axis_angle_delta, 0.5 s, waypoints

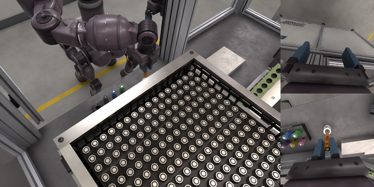R 751 -156 126, -1 1 -100, 0 100 1, 17. L 516 120 109, 0 0 -100, 0 100 0, 94. Camera 1160 -542 744, -43 37 -82, 64 77 2

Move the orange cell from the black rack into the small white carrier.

right position: 0.1 0.0 -2.2; rotation: 0.91 -0.42 0.07 0.1; gripper: 0.0
left position: 0.0 0.0 0.0
